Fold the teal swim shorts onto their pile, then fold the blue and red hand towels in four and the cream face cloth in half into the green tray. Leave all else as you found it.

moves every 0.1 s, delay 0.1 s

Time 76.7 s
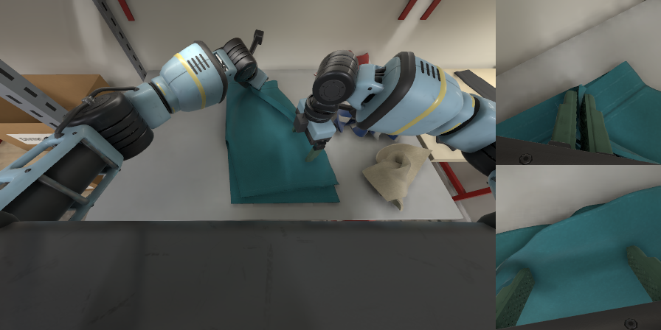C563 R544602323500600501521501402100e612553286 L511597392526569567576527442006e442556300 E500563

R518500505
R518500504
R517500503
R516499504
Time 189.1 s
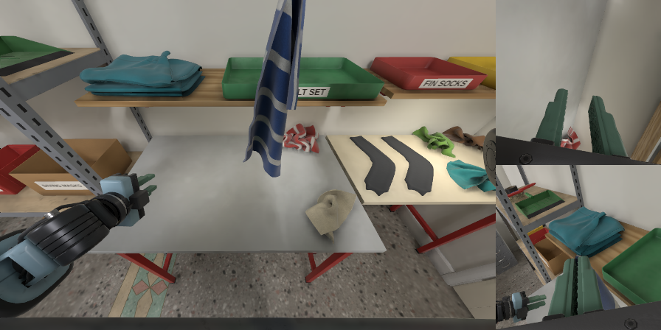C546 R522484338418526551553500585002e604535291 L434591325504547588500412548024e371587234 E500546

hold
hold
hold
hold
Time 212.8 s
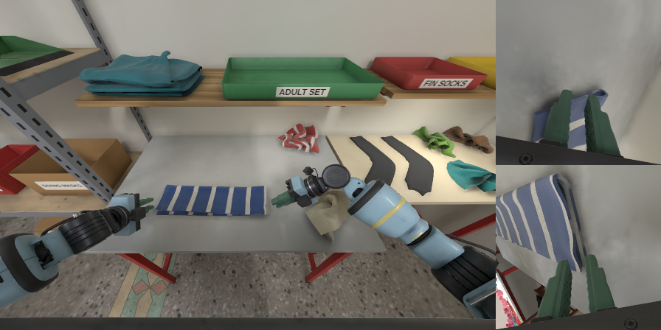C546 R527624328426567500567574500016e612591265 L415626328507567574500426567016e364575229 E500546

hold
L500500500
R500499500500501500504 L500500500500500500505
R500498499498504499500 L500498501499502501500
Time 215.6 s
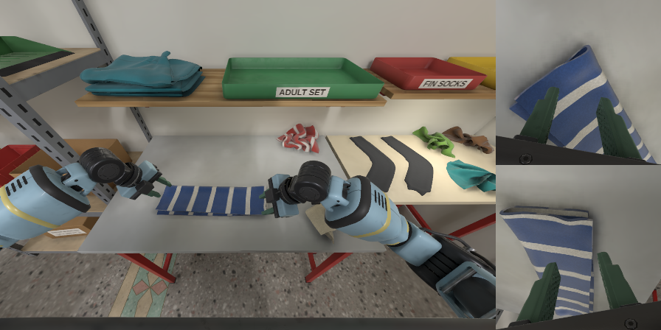C546 R514617322457587525508532405041e602593272 L428620338524592531571462560042e372574255 E500546

R483501498498520501505 L518501505495510504500
R481501497498520501500 L519502506496510504500
R481502497497519501500 L519502506496509504505
R481503498497519501500 L519502505495509504500
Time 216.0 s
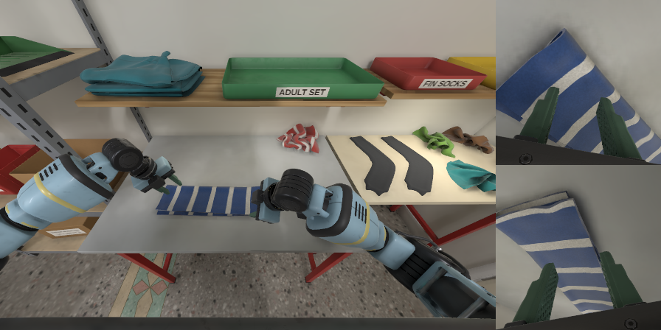C546 R507618321464587534479528406046e593598273 L436621341522595521581470551042e380576265 E500546

R481503498498519501500 L520502505495509504503
R480502498498518502500 L520502505496510504500
R480502498498518502500 L519502504496510504500
R481503498498518501500 L518502503496509503500
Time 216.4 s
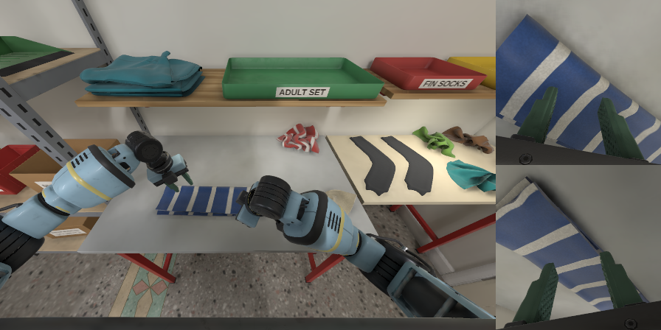C546 R498619320472588539453523415046e580602273 L445621343518598511589479540045e388576274 E500546

R482503499498518501500 L518502504496509503500
R484502499498518502500 L516503503496509504500
R484502499498518502500 L515502502496508504500
R485503500499517503500 L514502502496507503500
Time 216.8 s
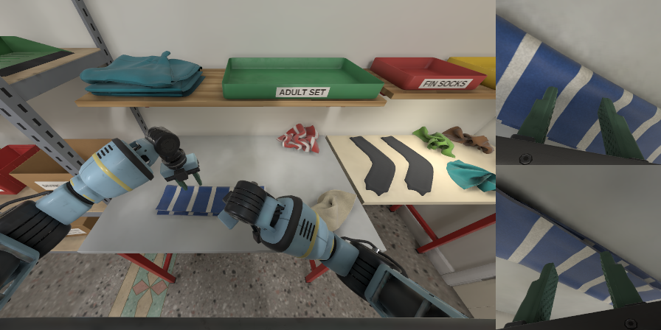C546 R491620319482589542431519430046e567604273 L452622344514599503595486529045e397576281 E500546

R485503501501516504500 L514502502497506502500
R485504501501516505500 L514503501497506502500
R485504501501515505500 L513503501497506503500
R486504502501515504500 L512503502498506503500
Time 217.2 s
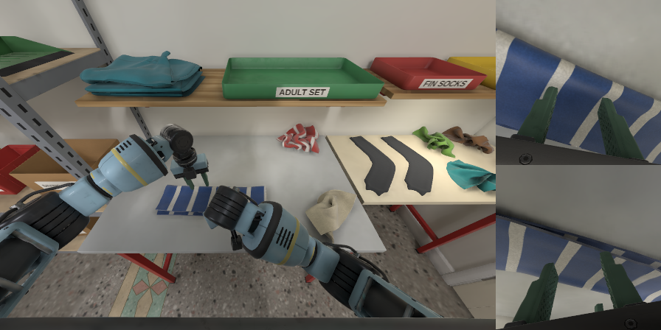C546 R484622320487588546415514450046e557606270 L458623345510599497598490520045e404575285 E500546

R487504502501515504500e483500496 L511503502498506502500
R487504501501514504500 L511503501497506502500
R488504502501513504500 L511503501497505502500
R488504502501513504500 L511504501498505502500
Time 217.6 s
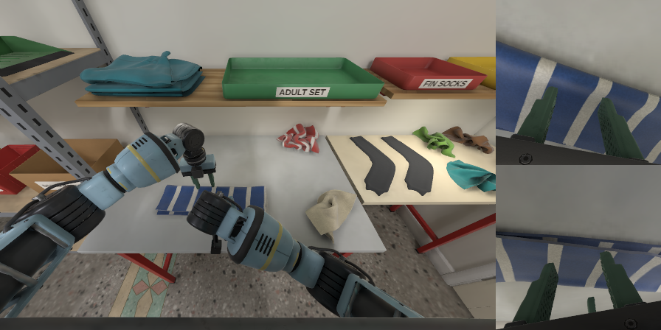C546 R478624320492587549405509470046e549606268 L463625346506599492599495511045e411574289 E500546

R489504503501513504500 L510504501498505502500
R489504502500512504500 L509503500498505502500
R489504502500511504500 L509503500498505502500
R490504502501511503500 L509503500498504502500
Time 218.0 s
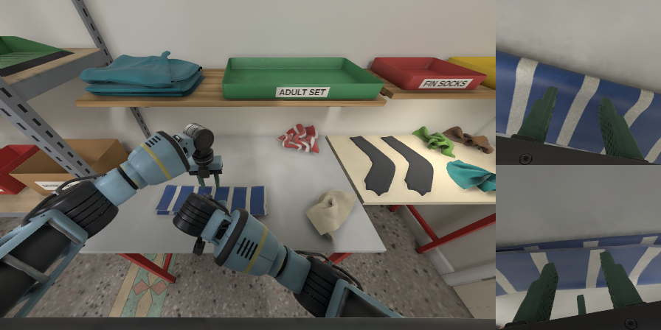C546 R473626321497586551401503488046e541606265 L467626346503599488600498504045e418573291 E500546

R491504502501510503500e490495502 L507503501498504502500
R494502502501506502500 L504501500
L502500500
hold
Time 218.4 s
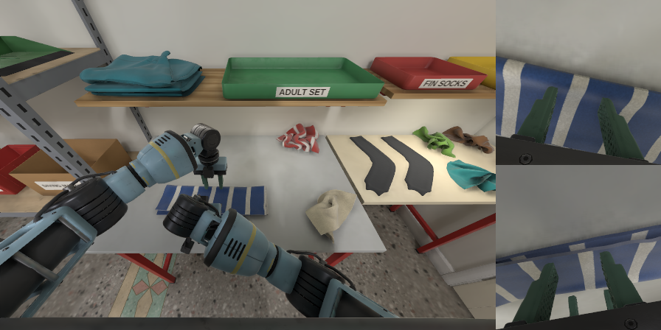C546 R470627322500586552400500500046e537604265 L470627346500599486600500499045e422573293 E500546

L500500500
hold
hold
R500505500 L500506500
R499510500 L500510500
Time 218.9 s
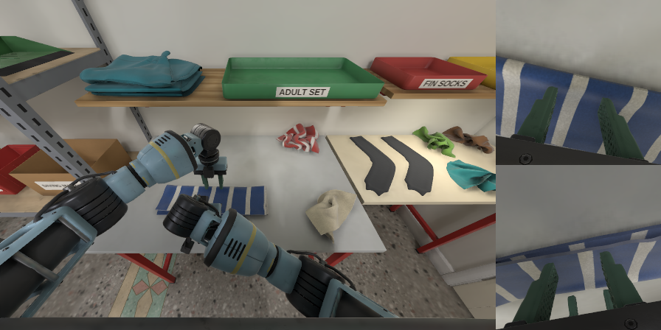C546 R470627322500585552400500500046e537604265 L470627346500599486600500500045e423573293 E500546

R499508501 L500508500
hold
R500500500
hold
hold
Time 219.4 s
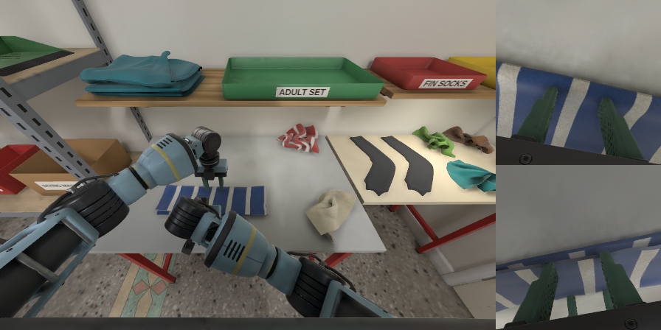C546 R470630323500585552400500500046e537604264 L470630346500599486600500500045e423574293 E500546

R500502500 L500502500
R500503500 L500503500
hold
L500501500
R500500500
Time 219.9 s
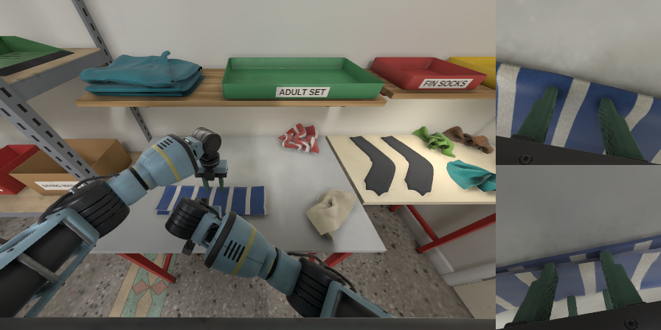C546 R470631323500585552400500500046e537605264 L470631346500599486600500500045e423574292 E500546

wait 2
R500502500 L500502500
R500503500 L500503500
R500503500 L500503500
R500501500500500500497
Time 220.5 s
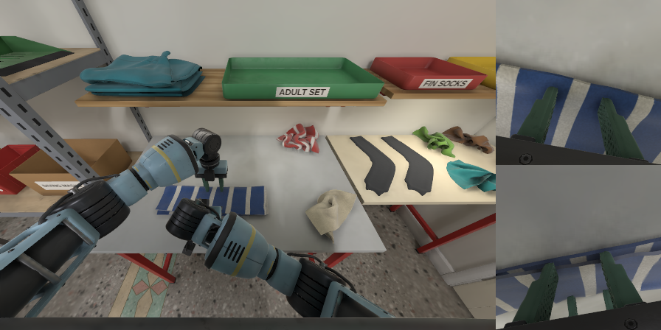C546 R470632323500585552400500500046e537605264 L470631346500599486600500500044e423574292 E500546

hold
hold
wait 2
R500502501 L500503500
R500503501500500500505 L500504500
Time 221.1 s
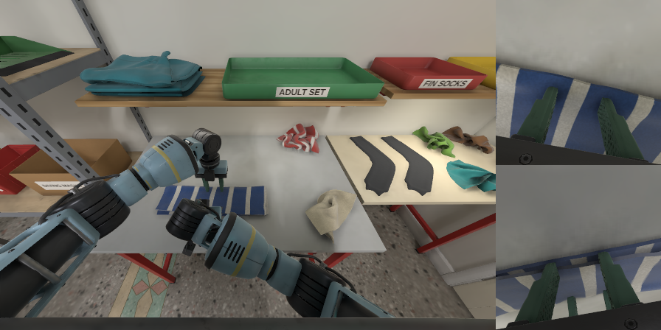C546 R470632323500585552400500500043e537605264 L470631346500599486600500500044e423574292 E500546

L500504500
hold
R500501500499500500496
L500504500
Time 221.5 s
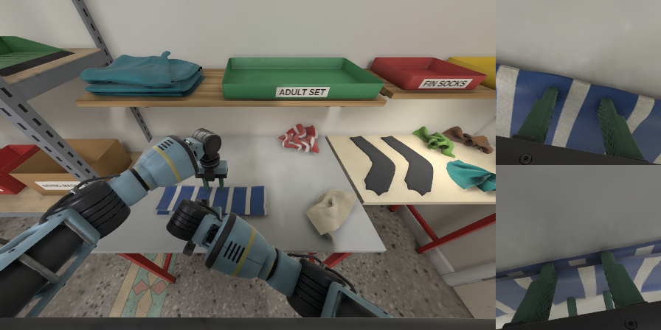C546 R470632323500585552400500500048e537605264 L470632346500599486600500500044e423574293 E500546

hold
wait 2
R500503501
R500504501500500500504
hold
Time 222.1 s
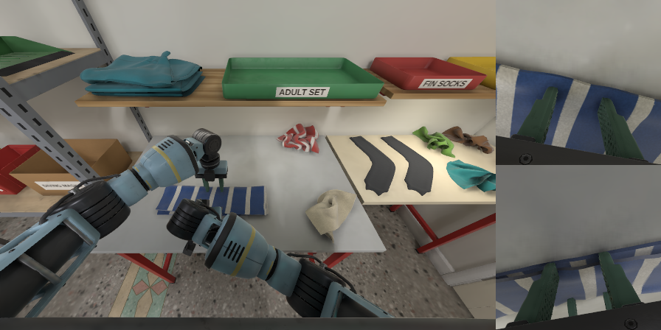C546 R470633323500586552400500500045e537605264 L470632346500599486600500500044e423575293 E500546

R500504500500500500496
hold
hold
R501503501
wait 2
R501503501499500500495 L500504500500500500494
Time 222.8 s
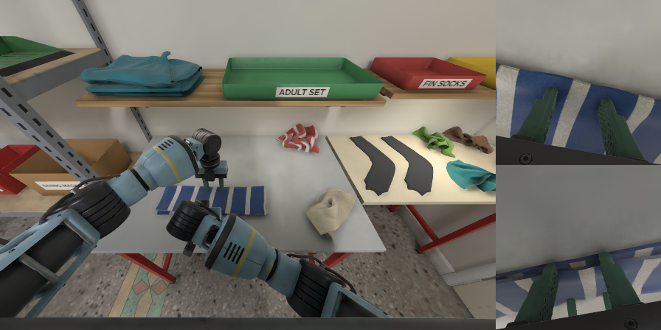C546 R470633323500585552400500500044e537605264 L470632346500599486600500500044e423575293 E500546

hold
hold
hold
hold
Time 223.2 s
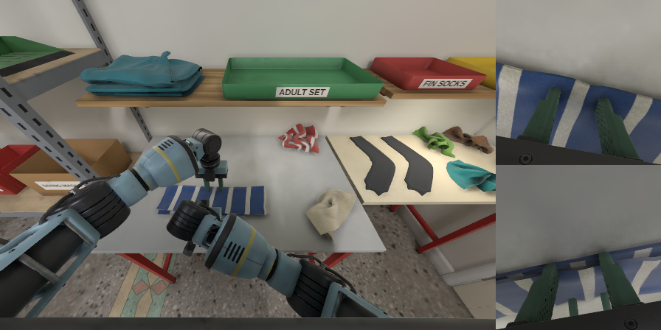C546 R470633323500586552400500500044e537605264 L470632346500599486600500500039e423575293 E500546

hold
R500503501500500500495 L499504500500500500495
hold
hold
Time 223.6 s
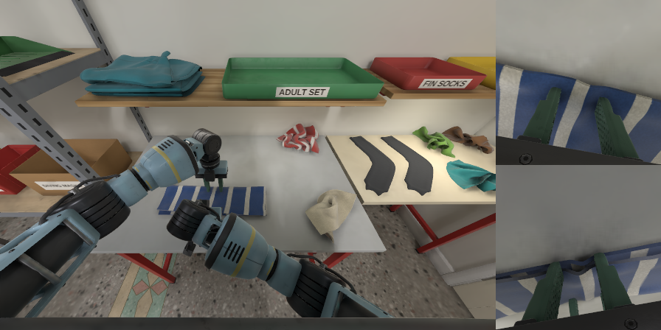C546 R470633323500585552400500500035e537605264 L470632346500599487600500500034e423575293 E500546

hold
R500503500499500500494 L500504500499500500494
hold
hold
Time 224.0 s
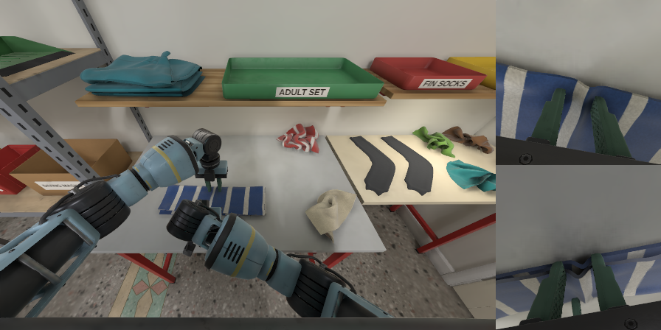C546 R470633323500586552400500500029e537605264 L470632346500599486600500500029e423575293 E500546

hold
R501503501500500500495 L499504500500500500495
hold
hold
hold
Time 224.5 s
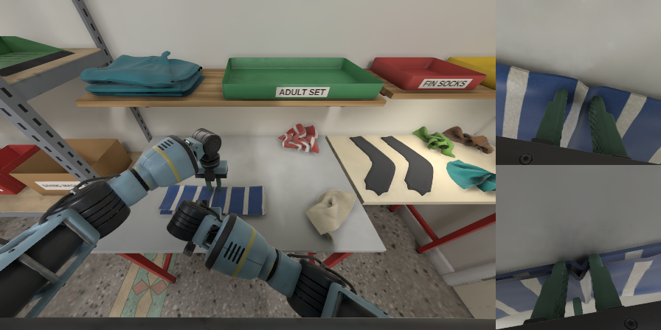C546 R470633323499585552400499500024e537605264 L470632346500599486600500500024e423575293 E500546

R501503501499501499495 L500504500500500500494
hold
hold
hold
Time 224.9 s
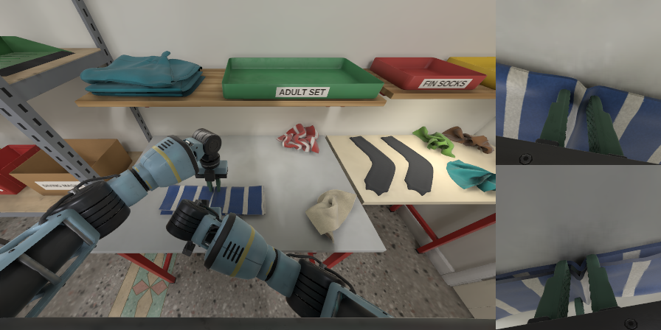C546 R470633323500586552400500500019e537605264 L470632347500599487600500500019e423575293 E500546

R501503500500500500494 L499503500499500500494
hold
hold
hold
R501502501499500499496 L499504500500500500494
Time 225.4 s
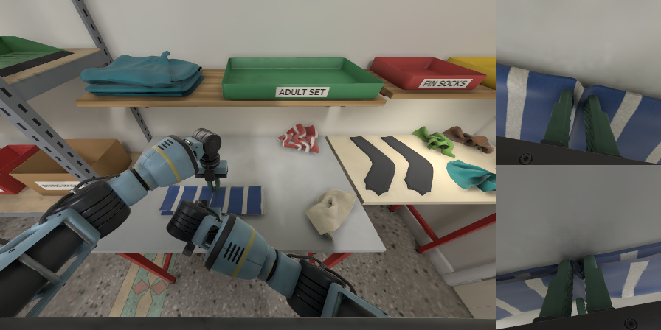C546 R470633323500585552400499500014e537605263 L470632346500599486600500499015e423574293 E500546

hold
hold
hold
R500502500500500500497
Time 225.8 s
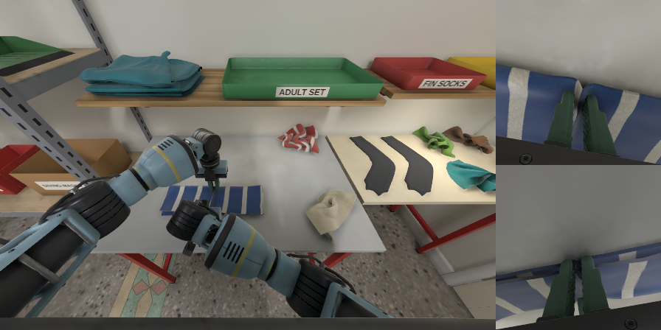C546 R470633323500586552400500500009e537605264 L470632346500599486600500499011e423574293 E500546

hold
hold
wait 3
R501502500499500500505
hold
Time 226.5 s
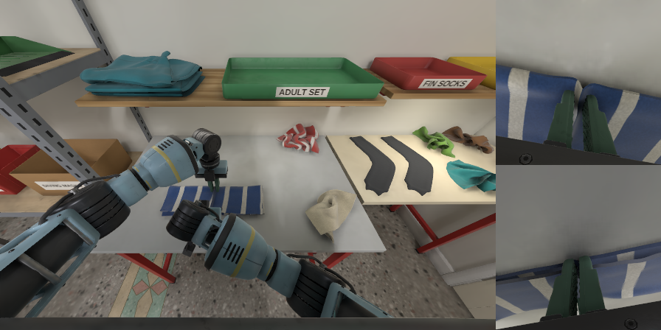C546 R470633323500585552400500500005e537605263 L470632346500599486600500499011e423574293 E500546

R500502501500500500496
hold
hold
R501502500499500500503
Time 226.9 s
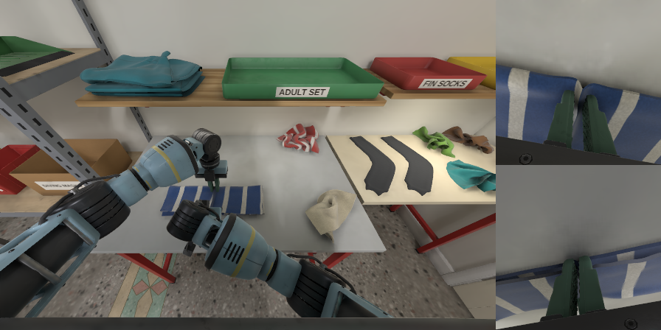C546 R470633323500585552400500500005e537605263 L470632346500599486600500499011e423574293 E500546

hold
hold
R500502500500500499497
hold
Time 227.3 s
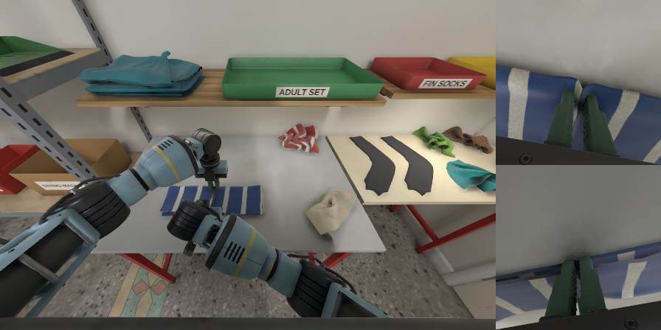C546 R470633323500586552400499500006e537605263 L470632346500599486600500499011e423574293 E500546

R500502500499500500504
hold
R500502501500500500497
hold
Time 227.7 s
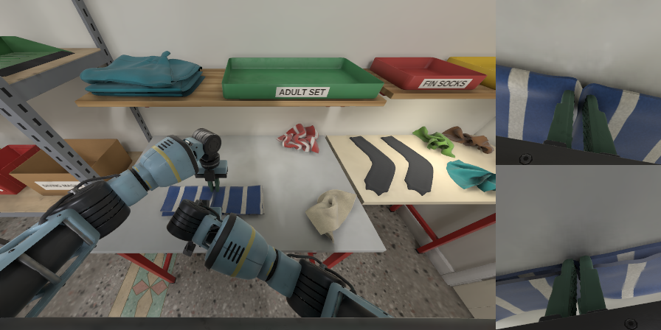C546 R470633323500586552400500500006e537605263 L470632346500599486600500499011e423574293 E500546

hold
R501502500499500500504
hold
hold
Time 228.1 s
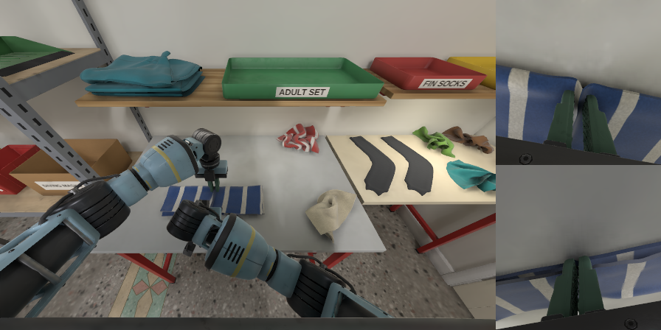C546 R470633323500585552400500500006e537605263 L470632346500599486600500499011e423574293 E500546

R500502500500500499497
hold
hold
R500502501499500500504
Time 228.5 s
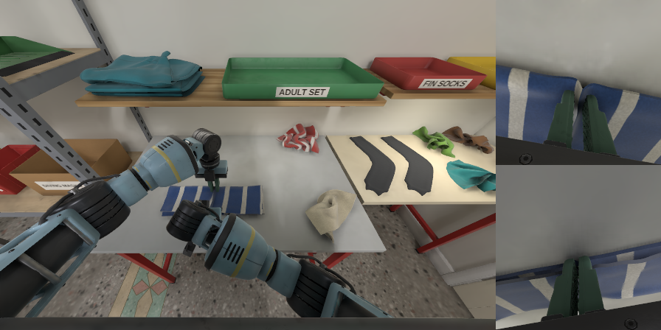C546 R470633323500585552400500500004e537605263 L470632346500599486600500499011e423574293 E500546

hold
hold
R501502500500500500497
hold
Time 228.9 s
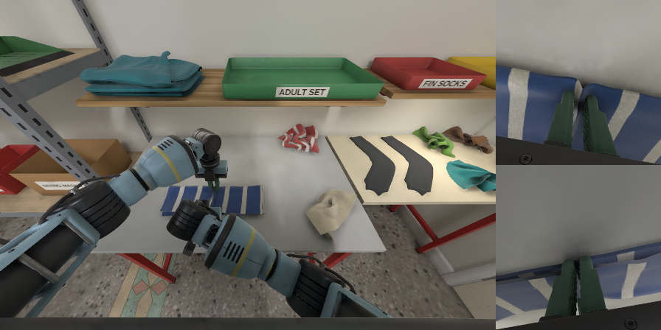C546 R470633323500586552400500500006e537605263 L470632346500599486600500499011e423574293 E500546

hold
R500502500499500500504
hold
hold
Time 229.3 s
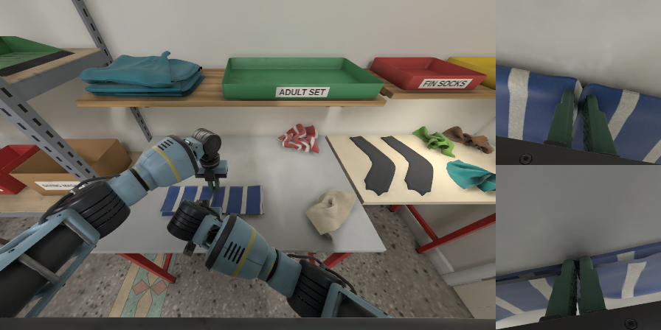C546 R470633323500586552400499500006e537605263 L470632346500599486600500499011e423574293 E500546

R500502500500500499497
hold
R500502501500500500504
hold
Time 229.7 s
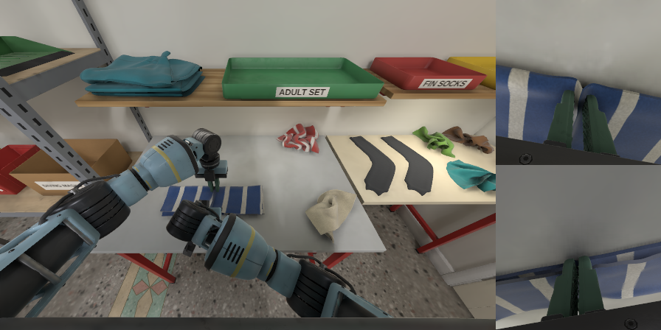C546 R470633323500585552400500500004e537605263 L470632346500599486600500499011e423574293 E500546

hold
R501502500499500500497
hold
hold
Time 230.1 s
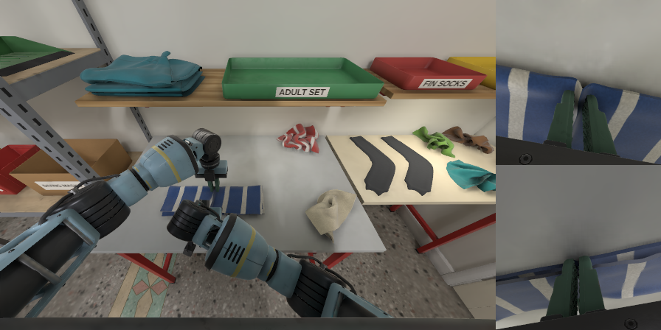C546 R470633323500586552400500500004e537605263 L470632346500599486600500499011e423574293 E500546

R500502500500500499504
hold
hold
R500502501499500500497
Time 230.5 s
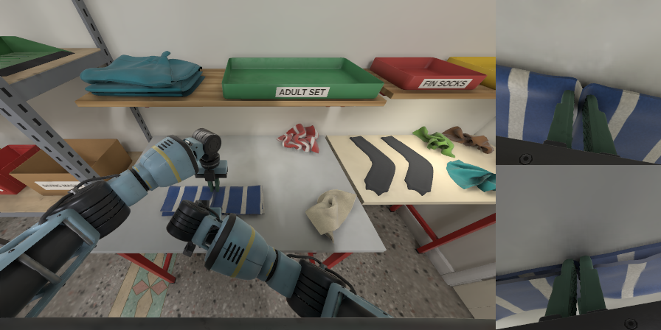C546 R470633323500585552400500500006e537605263 L470632346500599486600500499011e423574293 E500546

hold
hold
L499503500500500500494
L499503500500500500494
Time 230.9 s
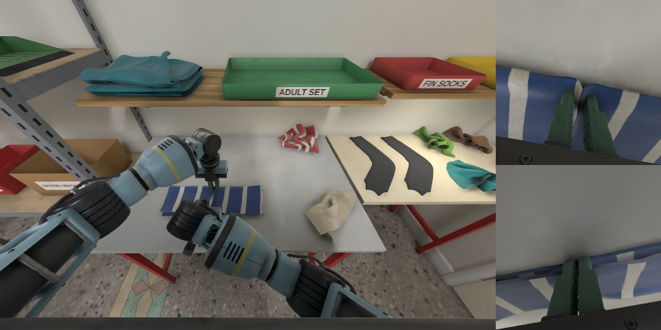C546 R470633323500586552400500500004e537605263 L470632346500599486600500499011e423574293 E500546

hold
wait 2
L500503500500499501490
hold
L499503500499500500500
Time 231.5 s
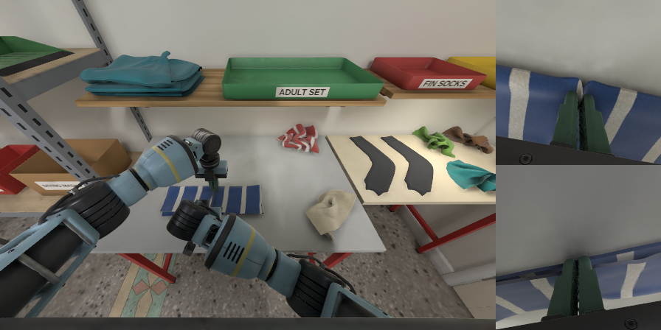C546 R470633323500586552400500500004e537605263 L470632346500599487600500500005e423575292 E500546

hold
L499503500500500500500
hold
hold
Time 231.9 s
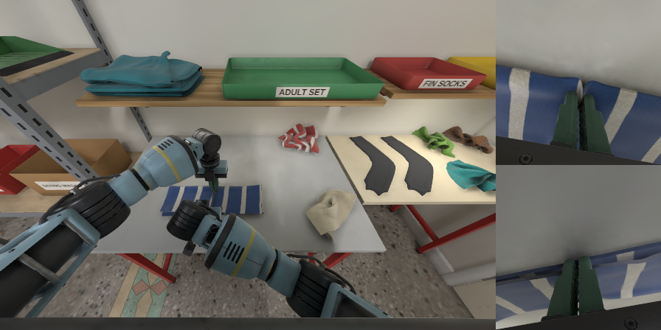C546 R470633323500586552400500500004e537605263 L470632346500599486600500499005e423575293 E500546

R503492497500497500500 L499494498500497500500
R505482495500494500500 L499485496500493500500e491494501
R506477495500492500500 L499479495500492500500
R507476495500492499500e510497509 L500478495500492500500
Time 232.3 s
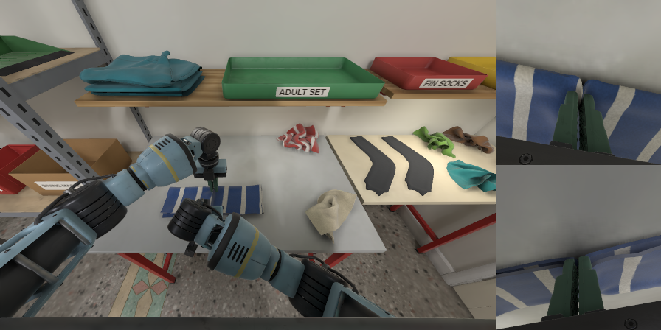C546 R471629321497586552400500495004e539606264 L470629345501599486600500504005e421573292 E500546

R507479497500491499500e512497510 L500480495500490500500
R507481499500490500500 L500480496501489500500
R509482500501490500500 L500482496501489500500
R510482500502489499500 L501482496501489499500
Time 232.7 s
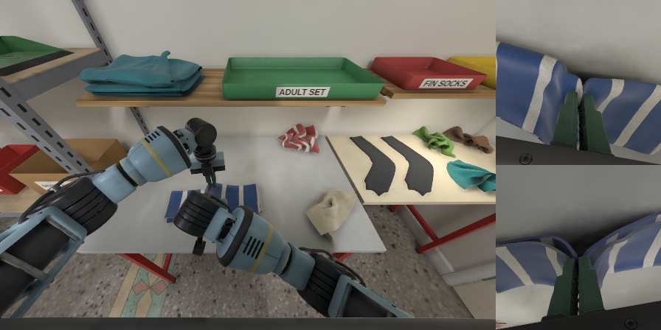C546 R474620320491585551402500482004e544605267 L470619343503599488598500518004e417571292 E500546

R511484500502488499500 L502482496501488499500
R511484501501488499500 L502483496502487500500
R512484501501487499500 L503483496502487500500
R513485500502487500500 L503483496502487499500e492491500
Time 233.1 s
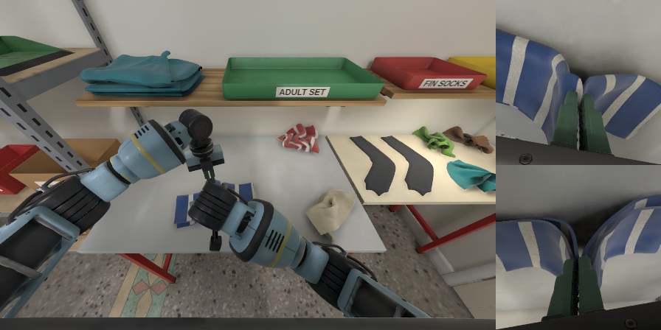C546 R478612320483584551406502465004e551604270 L470612341505599491594498535004e414570292 E500546

R513486500502487500500 L503482496501486499500e490486501
R513484500502486499500 L503482496501486499500e492488501
R513483501502486499500 L503482496502486499500e493489501
R512482501502486499500 L503480497503486499500e492486502
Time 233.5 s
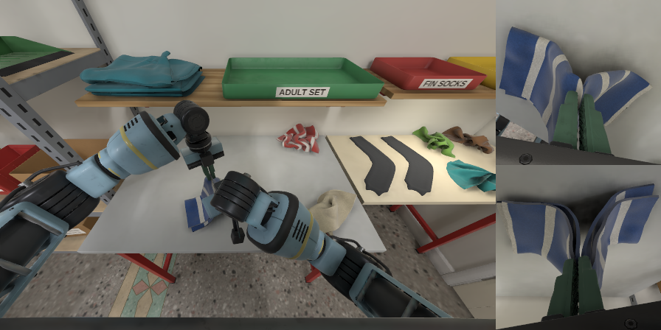C546 R484605320473583549415504447004e559603273 L472604339508600495585496553004e411566292 E500546

R512482501503486498500 L503479497504486499500e492488501
R513480502505487498500 L504478497505486498500e493492499
R513479503506487497500 L505477497506486497500
R513480505507487497500 L505478497507487496500
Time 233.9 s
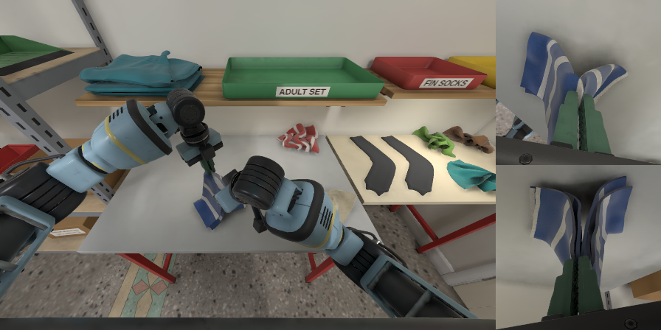C546 R490596320465581548428509431004e567600277 L473595338510599503572491569004e408561292 E500546

R513480507507486497500 L506478497507487496500
R512478508507486497500 L506476497507486496500
R512478508507487497500 L506476497507486497500
R512477509507487496500 L506476497507486497500
